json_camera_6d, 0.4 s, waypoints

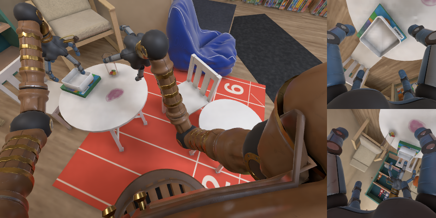R -148 -242 692, -44 -21 88, -87 35 -35, 195, tips 0 -110 179, 109 0 179, 0 109 179, -109 0 179. L -517 -232 830, -6 40 91, 93 36 -10, 168, tips 0 94 179, 94 0 179, 0 -94 179, -93 0 179. Camera 1253, 1 -54 -84
{"right": {"position": [-0.148, -0.242, 0.692], "rotation": [0.237, 0.912, 0.336, -0.869, 0.354, -0.347], "gripper": 0.195, "thumb": [0.000, -0.110, 0.179], "index": [0.109, 0.000, 0.179], "middle": [0.000, 0.109, 0.179], "ring": [-0.109, 0.000, 0.179]}, "left": {"position": [-0.517, -0.232, 0.830], "rotation": [0.371, -0.840, 0.396, 0.926, 0.364, -0.095], "gripper": 0.168, "thumb": [0.000, 0.094, 0.179], "index": [0.094, 0.000, 0.179], "middle": [0.000, -0.094, 0.179], "ring": [-0.093, 0.000, 0.179]}}

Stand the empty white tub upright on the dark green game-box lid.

{"right": {"position": [-0.147, -0.242, 0.692], "rotation": [0.236, 0.912, 0.336, -0.869, 0.353, -0.346], "gripper": 0.195, "thumb": [0.000, -0.110, 0.179], "index": [0.109, 0.000, 0.179], "middle": [0.000, 0.109, 0.179], "ring": [-0.109, 0.000, 0.179]}, "left": {"position": [-0.507, -0.218, 0.803], "rotation": [0.371, -0.850, 0.373, 0.925, 0.372, -0.074], "gripper": 0.168, "thumb": [0.000, 0.095, 0.179], "index": [0.094, 0.000, 0.179], "middle": [0.000, -0.094, 0.179], "ring": [-0.094, 0.000, 0.179]}}
